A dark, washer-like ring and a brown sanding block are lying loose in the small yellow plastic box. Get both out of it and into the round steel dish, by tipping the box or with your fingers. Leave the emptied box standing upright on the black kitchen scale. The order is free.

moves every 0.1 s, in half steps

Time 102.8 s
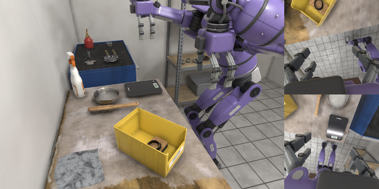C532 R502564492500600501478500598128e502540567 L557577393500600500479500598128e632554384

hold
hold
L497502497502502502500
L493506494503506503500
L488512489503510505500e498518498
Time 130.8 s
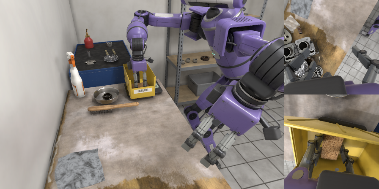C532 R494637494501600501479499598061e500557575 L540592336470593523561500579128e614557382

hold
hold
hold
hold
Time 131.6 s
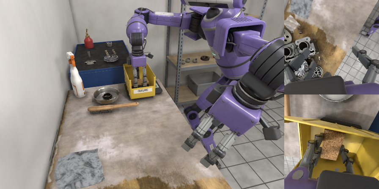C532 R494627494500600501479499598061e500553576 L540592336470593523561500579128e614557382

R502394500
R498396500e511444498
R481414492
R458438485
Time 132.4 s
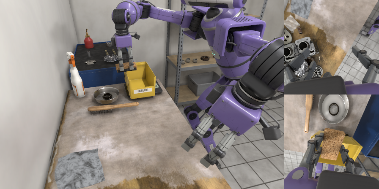C532 R473601488502600501479499598061e501543565 L540592336470593523561500579128e614557382

R395506464
R397514465
R406540469
R421568476499500506500
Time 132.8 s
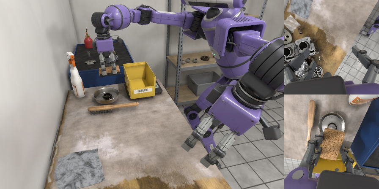C532 R452604480503600501479500598061e503549544 L540592336470593523561500579128e614557382

R450590487
R477596495
R492578498
R498552500
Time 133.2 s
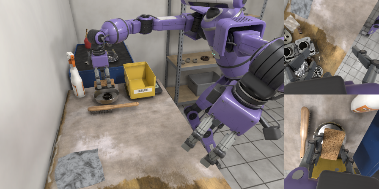C532 R445623479501600500479500598061e504560537 L540592336470593523561500579128e614557382

R500526500
hold
hold
hold
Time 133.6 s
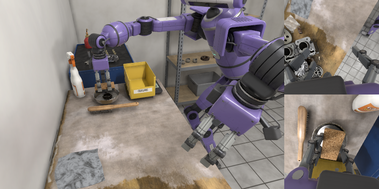C532 R445626479500600500479500598061e504561538 L540592336470593523561500579128e614557382

R503512495
R506526491
R506532491
R505530495
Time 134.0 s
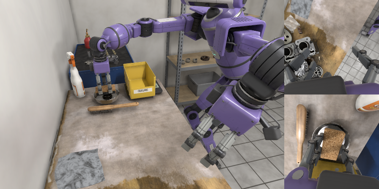C532 R446631477500600500479500598061e504564536 L540592336470593523561500579128e614557382

R502526498
R500520498
R500510498
hold
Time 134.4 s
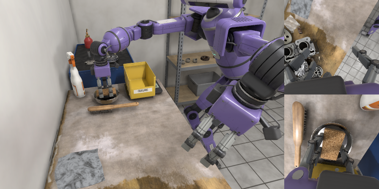C532 R446635477500600500479500598061e504566536 L540592336470593523561500579128e614557382

hold
R500500502500500500514
R500500502500500500513
R500500500
hold
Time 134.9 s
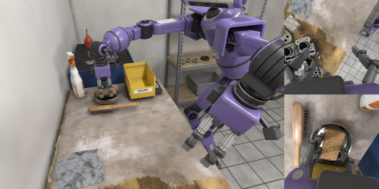C532 R446635477500600500479500598061e504566536 L540592336470593523561500579128e614557382

hold
hold
R500498500
R500482500
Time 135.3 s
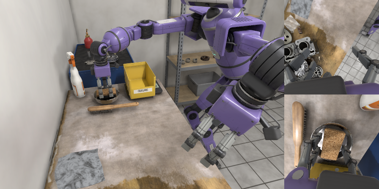C532 R446635477500600500479500598074e504566536 L540592336470593523561500579128e614557382

R500460500500500500540
R500434500500500500540
R500414498500500500540
R500408498500500500540
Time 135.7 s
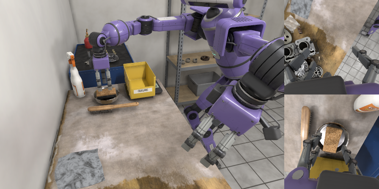C532 R446622477500600500479500598080e504559537 L540592336470593523561500579128e614557382

R500412500500500500540
R500430502500500500532
R500452502
R500478502
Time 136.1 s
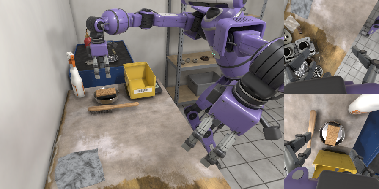C532 R446606477500600500479500598128e505551536 L540592336470593523561500579128e614557382

hold
hold
R500500500
hold
